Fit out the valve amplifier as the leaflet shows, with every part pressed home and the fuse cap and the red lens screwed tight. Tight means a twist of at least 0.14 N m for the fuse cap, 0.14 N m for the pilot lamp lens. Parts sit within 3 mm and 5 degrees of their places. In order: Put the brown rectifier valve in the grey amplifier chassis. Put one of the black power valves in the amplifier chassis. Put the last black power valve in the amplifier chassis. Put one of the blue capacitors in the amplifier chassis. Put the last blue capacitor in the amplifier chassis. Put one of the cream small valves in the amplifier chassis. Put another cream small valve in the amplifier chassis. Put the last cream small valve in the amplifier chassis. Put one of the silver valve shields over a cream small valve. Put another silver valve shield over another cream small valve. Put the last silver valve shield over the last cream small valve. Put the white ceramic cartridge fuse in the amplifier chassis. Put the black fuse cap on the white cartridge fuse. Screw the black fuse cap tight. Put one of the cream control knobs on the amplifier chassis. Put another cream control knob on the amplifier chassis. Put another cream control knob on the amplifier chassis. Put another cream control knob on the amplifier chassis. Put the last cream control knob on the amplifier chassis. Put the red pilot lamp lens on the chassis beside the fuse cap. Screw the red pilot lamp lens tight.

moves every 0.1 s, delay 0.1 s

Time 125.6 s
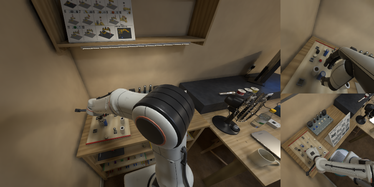C538 R426653371486599500496500600042t521535676i534598678m509598678r486557594l470556584e511539282

R502501500
R502503500
R501507499
R501510499
R501514499
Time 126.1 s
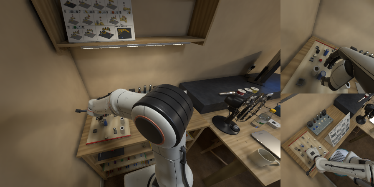C538 R426654371486599500496500600042t521535676i534598678m509598678r486557594l470556584e511539283

R501515499
R501514499
R502511500
R502508500
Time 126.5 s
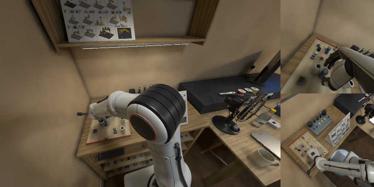C538 R424660369487599499496500600042t521535676i534598678m509598678r486557594l470556584e507540283

R501504500
hold
hold
R502499500
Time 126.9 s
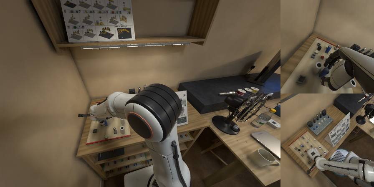C538 R424663369487599499496500600042t521535676i534598678m509598678r486557594l470556584e505540284

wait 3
Rt500504500i500495500m500495500
hold
Ri500495500m500495500
Rt500503501i500495500m500495500
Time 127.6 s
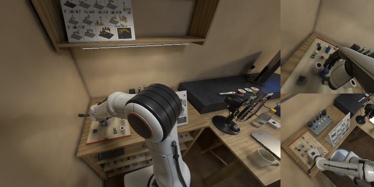C538 R426663371486599500496500600035t522538676i534594678m509594678r486557594l470556584e507540286

Ri500495500m500495500
Rt500504500i500495500m500495500
Rt500506500i500494500m500495500
Rt500506500i500494500m500495500
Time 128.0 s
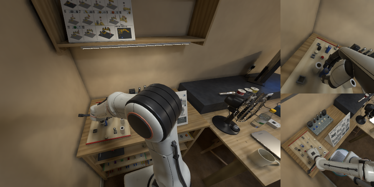C538 R425663369486599500496500600025t522542677i534588678m509588678r486557594l470556584e506540284

Rt499500500i500499500m500494500
Rt500503499i499497499m500499499
Rt500507498i499496499m500499499r500500498l500500499
Rr500500496l500500497
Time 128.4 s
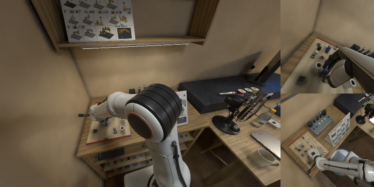C538 R426663371486599500496500600021t521542677i534586678m509584678r486557594l470556584e507540286

Rr500500496l500500496
Rt501505499r500500496
Rr500501497l500501497
hold
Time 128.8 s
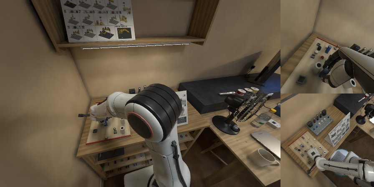C538 R426663371486599500496500600020t521544677i534586679m509585678r486557589l470556580e507540286

Rr500501498
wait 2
R501498499t502512497i499493498m499495498
R501497499t503521494i498489496m499491496r500501498l501500499
R501495500t504530490i497484494m499487494r500501497l500501497
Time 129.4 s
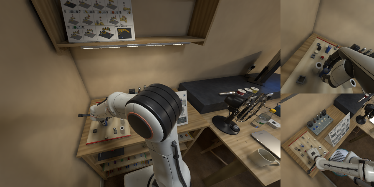C538 R425663369486599500496500600019t521545677i535585679m509584678r486558587l470557578e506540284

R501493500r500501496
R501491499t504529490i497483494r499501496l500501497
R501488499m499487494r499501496l500501497
R501479500t504526492i496485495m499489495
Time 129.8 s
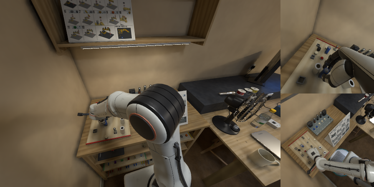C538 R425660369486599500496500600017t521546676i535585678m509583677r486559582l469558575e507540283

R502470500t504524493i496486495m500490496r500502498l500501498
R502463501500501500500t504526492i496485495
R504464503500502500500t503523493i497485495m500491496
R507473511500506500500t504526491i497484494m499489495
